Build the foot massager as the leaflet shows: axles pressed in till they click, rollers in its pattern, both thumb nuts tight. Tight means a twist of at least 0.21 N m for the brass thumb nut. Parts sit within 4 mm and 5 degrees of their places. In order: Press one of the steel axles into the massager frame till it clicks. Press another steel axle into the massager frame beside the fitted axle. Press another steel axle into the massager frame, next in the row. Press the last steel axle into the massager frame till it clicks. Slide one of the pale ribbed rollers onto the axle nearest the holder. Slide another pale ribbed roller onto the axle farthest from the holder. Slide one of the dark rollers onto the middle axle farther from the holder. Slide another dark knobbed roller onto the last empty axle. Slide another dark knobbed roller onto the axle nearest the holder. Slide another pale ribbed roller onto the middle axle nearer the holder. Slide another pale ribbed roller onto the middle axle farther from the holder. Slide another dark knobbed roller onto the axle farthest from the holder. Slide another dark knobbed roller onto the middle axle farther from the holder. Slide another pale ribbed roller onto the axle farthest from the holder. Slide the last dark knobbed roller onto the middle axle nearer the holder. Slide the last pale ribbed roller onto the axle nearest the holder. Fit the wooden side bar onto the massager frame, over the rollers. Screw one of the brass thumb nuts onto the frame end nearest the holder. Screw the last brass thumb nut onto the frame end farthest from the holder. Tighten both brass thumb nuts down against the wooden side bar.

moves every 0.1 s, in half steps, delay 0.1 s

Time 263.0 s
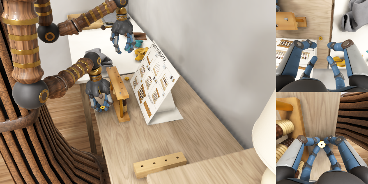C534 R448705517508600502413506549024t500477678i521500679m500521679r477500679e408614419 L476656595500600500413500550059t500539679i539501679m500461679r461500679e383615559

Rt500514493
hold
Rt500509496i487501494m500488494r514499493
hold
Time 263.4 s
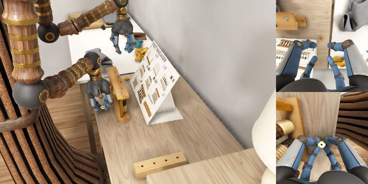C534 R448705517508600502413506549023t500478678i521499678m500520678r478500679e408614419 L476656595500600500413500550059t500539679i539501679m500461679r461500679e383615559

Rm499488494
Ri487501493
R499488498
R499468498
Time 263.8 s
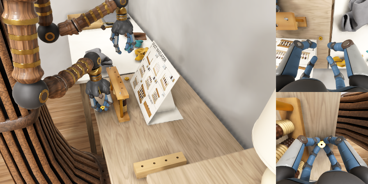C534 R448704517508600502413506549024t500477679i521500679m500521678r478500679e408614419 L476656595500600500413500550059t500539679i539501679m500461679r461500679e383615559

R499442498
R499416498t500510494i486501492m499487493r515499492
R503400496500498500500t500511494i485501491m499486492r516499491
R505394493500494500500t500512493i483501490m499484491r518499490
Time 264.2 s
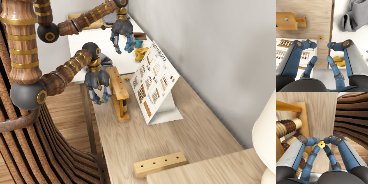C534 R448689517508600503413506549024t500478678i521500678m500521678r478500679e407614418 L476656595500600500413500550059t500539679i539501679m500461679r461500679e383615559

R513398486498486501500t500513493i481500489m500481489r520499489
R526408476497478499500m500482490
R536424470498470501500
R542446465498466501500
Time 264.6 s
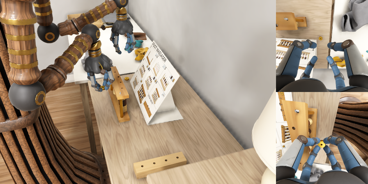C534 R454666513507600504406505534023t500478678i521500678m500520678r478500678e407613416 L476656595500600500413500550059t500539679i539501679m500461679r461500679e383615559

R545464461500464500500
R545476461500462500500
R545482461499462498500
R543484462499464498500
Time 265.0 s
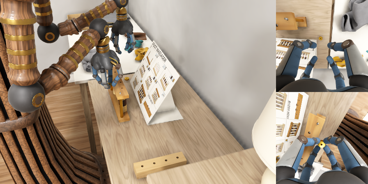C534 R464660504506600506400505506023t500478678i521500678m500520678r478500678e407613413 L476656595500600500413500550059t500539679i539501679m500461679r461500679e383615559

R538486465499466498500
R533488470499472498500
R525492479500480500500
R515494487499488498500m500483490r518501490
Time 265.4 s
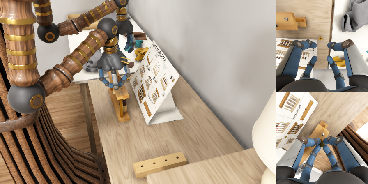C534 R471658499505600507401506485006t500486674i511499673m500511673r488499673e408613412 L476656595500600500413500550059t500539679i539501679m500461679r461500679e383615559

R507498492499494498500t500504498i493501496m500492495r508501495
Rt500492505i510501506m500509506r491501506
R497502499t500495505i507501506m500506506r494501506
Rt500497504
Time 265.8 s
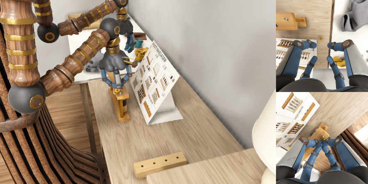C534 R472658497505600507402506481011t500483676i514500675m500514675r486499675e408613412 L476656595500600500413500550059t500539679i539501679m500461679r461500679e383615559

Rt500502502i500500503m500499502r501501502
Rt500504501i497500501m500496501r504500501
Rt500505500i496500500m500495500r504500500
Rt500506500i494500500m500494500r505500500
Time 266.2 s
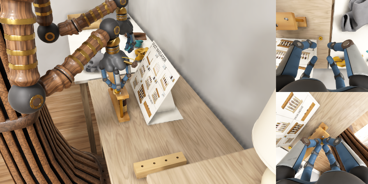C534 R472658498505600507402506481009t500485679i515500679m500514679r486500679e408613412 L476656595500600500413500550059t500539679i539501679m500461679r461500679e383615559

Rt500506500i495500500m500494500r506500500
Rt500506500i494500500m500494500r506500500
Rt500497499i503500499m500503499r497500499
R497500499497504502500t500494497i509500499m500509498r491500498
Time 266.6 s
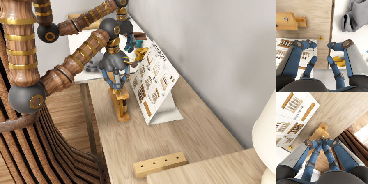C534 R472658498505600507402506481004t500488681i512500681m500512681r488500681e408613412 L476656595500600500413500550059t500539679i539501679m500461679r461500679e383615559

R496502500496506505500t500487499i517500501m500513497r482500501
R496502500496506505500t500484501i517500500m500518500r483500500
R496502500493506504500t500486500m500514500
R496500500493508504500
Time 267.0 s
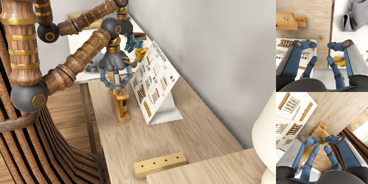C534 R472658498502600504401503485033t500473680i528500680m500526679r472500680e409613414 L476656595500600500413500550059t500539679i539501679m500461679r461500679e383615559

R496500500495506503500
R497500499
hold
hold
